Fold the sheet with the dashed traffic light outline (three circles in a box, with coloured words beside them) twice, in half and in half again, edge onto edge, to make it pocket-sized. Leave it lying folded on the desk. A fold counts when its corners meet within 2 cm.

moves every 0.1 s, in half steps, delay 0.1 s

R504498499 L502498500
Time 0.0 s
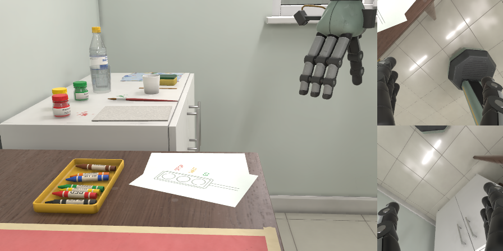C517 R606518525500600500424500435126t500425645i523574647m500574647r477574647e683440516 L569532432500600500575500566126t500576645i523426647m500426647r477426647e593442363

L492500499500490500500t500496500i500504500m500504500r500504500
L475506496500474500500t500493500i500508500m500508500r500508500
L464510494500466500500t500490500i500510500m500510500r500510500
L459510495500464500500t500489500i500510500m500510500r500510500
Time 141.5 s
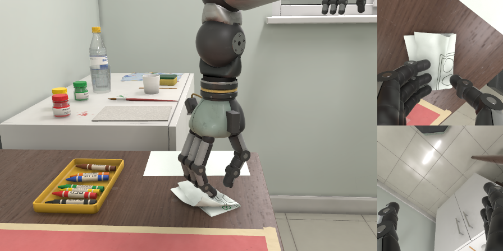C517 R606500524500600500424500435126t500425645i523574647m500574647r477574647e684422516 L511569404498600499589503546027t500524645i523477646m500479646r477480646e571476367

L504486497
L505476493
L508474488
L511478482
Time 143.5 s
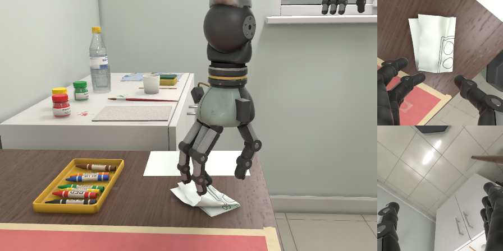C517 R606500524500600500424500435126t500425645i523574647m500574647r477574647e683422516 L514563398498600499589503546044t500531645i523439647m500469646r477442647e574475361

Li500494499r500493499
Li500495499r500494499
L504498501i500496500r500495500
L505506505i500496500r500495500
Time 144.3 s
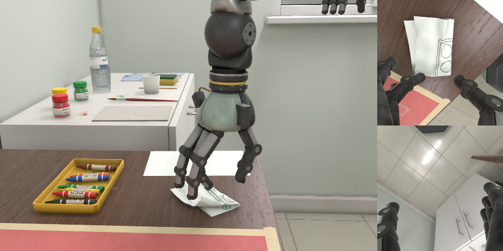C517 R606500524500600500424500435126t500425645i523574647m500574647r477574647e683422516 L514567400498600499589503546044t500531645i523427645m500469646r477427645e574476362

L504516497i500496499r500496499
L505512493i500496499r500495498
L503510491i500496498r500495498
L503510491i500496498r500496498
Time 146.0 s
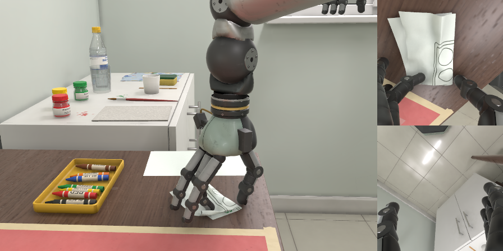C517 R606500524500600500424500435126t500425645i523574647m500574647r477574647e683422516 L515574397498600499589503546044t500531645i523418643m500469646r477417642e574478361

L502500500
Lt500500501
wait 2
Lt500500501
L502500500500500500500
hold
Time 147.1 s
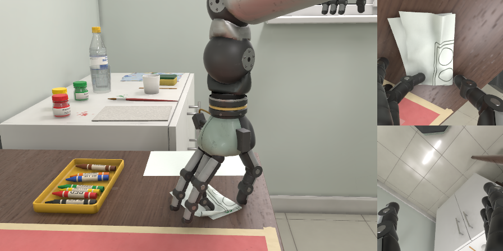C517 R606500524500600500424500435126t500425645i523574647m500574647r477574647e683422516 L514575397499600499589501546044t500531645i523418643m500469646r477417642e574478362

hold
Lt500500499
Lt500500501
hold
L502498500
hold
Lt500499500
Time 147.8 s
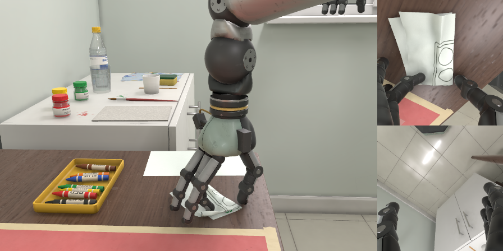C517 R606500524500600500424500435126t500425645i523574647m500574647r477574647e683422516 L514575397499600499589502546045t500532645i523418643m500469646r477417642e574478362

Lt500489500
Lt500484500
Lt500485500
Lt500485499
Lt500491499
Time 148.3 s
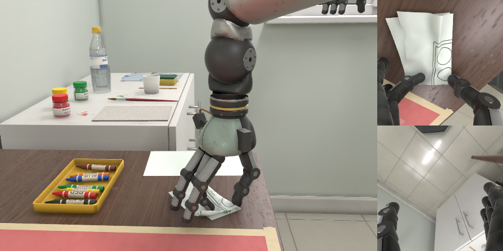C517 R606500524500600500424500435126t500425645i523574647m500574647r477574647e683422516 L514574397499600499589501546031t500517645i523418643m500469646r477417642e574478362

Lt500500499
Lt500508500
Lt500512500
Lt500509500
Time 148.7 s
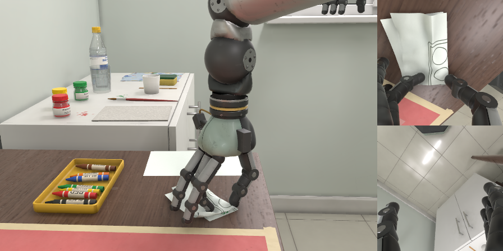C517 R606500524500600500424500435126t500425645i523574647m500574647r477574647e683422516 L514575397499600499589502546033t500520644i523418643m500469646r477417642e574478362

Lt500505500
Lt500504501
Lt500501500
Lt500501501
L504496501
L504490501
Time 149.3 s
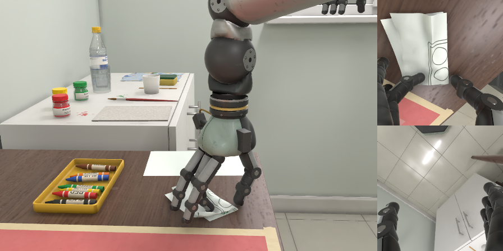C517 R606500524500600500424500435126t500425645i523574647m500574647r477574647e683422516 L515574397499600499589502546038t500525645i523418643m500469646r477417642e574478362

L504486499
L504484499
L502482500
L502480500
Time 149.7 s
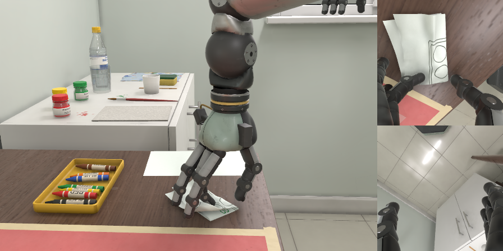C517 R606500524500600500424500435126t500425645i523574647m500574647r477574647e684422516 L515572397499600499589501546039t500525645i523418643m500469646r477417642e574477361

L502478498
L500476498
L497480494
L496484489t500499499
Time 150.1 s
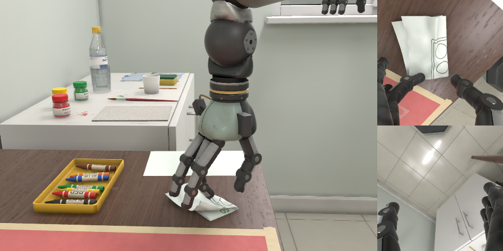C517 R606500524500600500424500435126t500425645i523574647m500574647r477574647e684422516 L514567397499600499589501546039t500525645i523418643m500469646r477417642e575477360

L496488489
hold
hold
hold
L502504500502492498500
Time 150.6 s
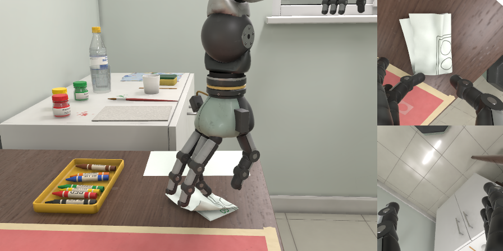C517 R606500524500600500424500435126t500425645i523574647m500574647r477574647e683422516 L513566395499600500589501546037t500524645i523418643m500469646r477417642e575476360

L502512498501486496500
L502514500502490498500
L502514500
L504512499
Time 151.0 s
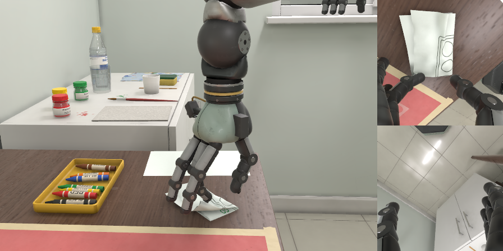C517 R606500524500600500424500435126t500425645i523574647m500574647r477574647e683422516 L513569395501600501586499552037t500524644i523418643m500469646r477417642e574477362

L504512499500500500500
L504512499
L502510500
L502504502
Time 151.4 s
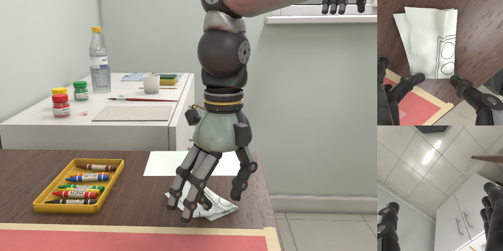C517 R606500524500600500424500435126t500425645i523574647m500574647r477574647e684422516 L513572395501600500586499552037t500524644i523418643m500469646r477417642e574478362

hold
L504498499
hold
hold
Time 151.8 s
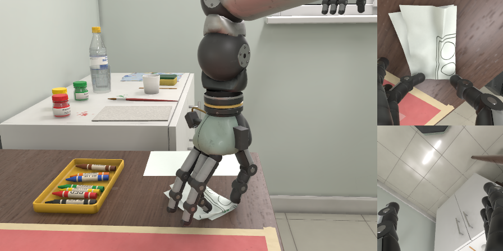C517 R606500524500600500424500435126t500425645i523574647m500574647r477574647e684422516 L513573395501600500586499552037t500524644i523418643m500469646r477417642e574478362

hold
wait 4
L502502500
L502504502
L504504501
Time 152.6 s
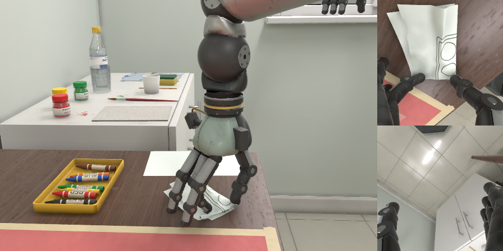C517 R606500524500600500424500435126t500425645i523574647m500574647r477574647e683422516 L513573395501600500586499552037t500524644i523418643m500469646r477417642e574478362

hold
hold
hold
L504500499
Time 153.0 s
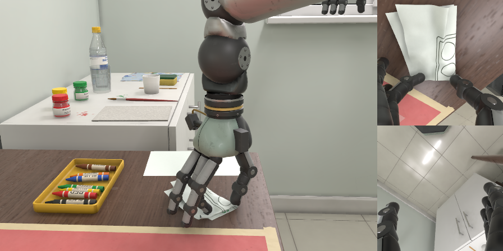C517 R606500524500600500424500435126t500425645i523574647m500574647r477574647e683422516 L513574395501600500586499552037t500524644i523418643m500469646r477417642e574478362

L504500499
L502500500
L502500500
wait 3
L504500499
hold
L502500500498500502500
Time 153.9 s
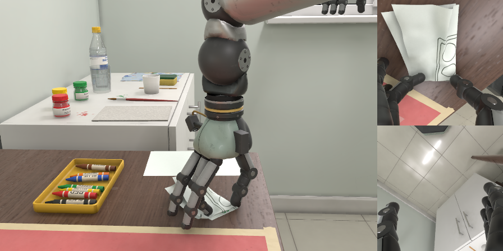C517 R606500524500600500424500435126t500425645i523574647m500574647r477574647e683422516 L513574395501600500586499552037t500524644i523418643m500469646r477417642e574478362

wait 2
L502500500
hold
L504502499
hold
L502500500
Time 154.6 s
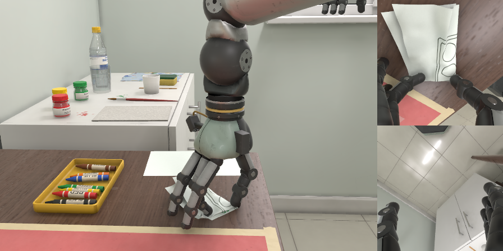C517 R606500524500600500424500435126t500425645i523574647m500574647r477574647e683422516 L513575395500600500586501552037t500524644i523418643m500469646r477417642e574478362

hold
hold
Lm500508501
hold
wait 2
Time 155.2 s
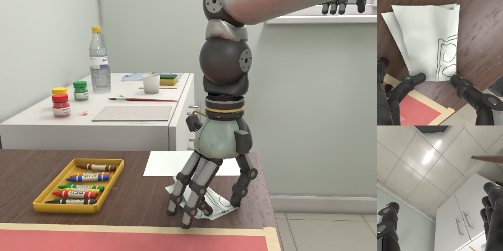C517 R606500524500600500424500435126t500425645i523574647m500574647r477574647e683422516 L513574395499600500585501552035t500525645i523418643m500472647r477417642e574478362

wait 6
L504502499500500500500
hold
L504500499500500500500
hold
L504502499500500500500
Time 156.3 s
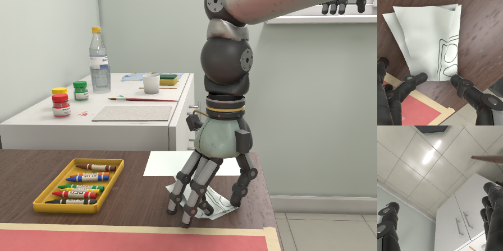C517 R606500524500600500424500435126t500425645i523574647m500574647r477574647e683422516 L513574395499600499585502552034t500525645i523418643m500473647r477417642e574478362

hold
hold
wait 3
L504500501498500500500
hold
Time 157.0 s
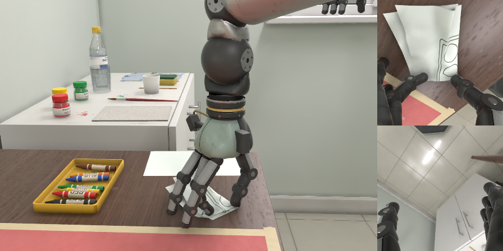C517 R606500524500600500424500435126t500425645i523574647m500574647r477574647e683422516 L513574395498600499585502552033t500525645i523418643m500474647r477417642e574478362

L504500499
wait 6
Lm500507499
hold
hold
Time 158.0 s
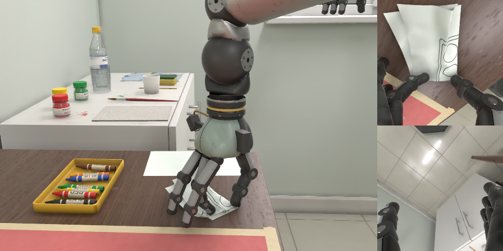C517 R606500524500600500424500435126t500425645i523574647m500574647r477574647e683422516 L513574395498600498585502552029t500525644i523418643m500478647r477417642e574478362

hold
hold
Lm500502500
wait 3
L504502499
L504504499502500498500
hold
hold
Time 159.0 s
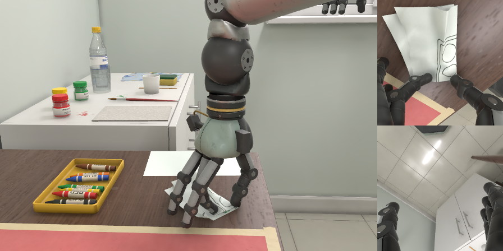C517 R606500524500600500424500435126t500425645i523574647m500574647r477574647e683422516 L513574395499600499585501552027t500525644i523418643m500480647r477417642e574478362

hold
L504504499
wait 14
Lt500496500m500508500
hold
hold
L504506499500500500500t500497500
hold
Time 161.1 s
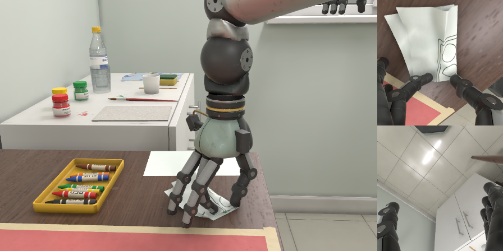C517 R606500524500600500424500435126t500425645i523574647m500574647r477574647e683422516 L513574395499600499585502552025t500524645i523418643m500481648r477417642e574478362

hold
Lm500507499
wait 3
L504506499498500500500
L504504499
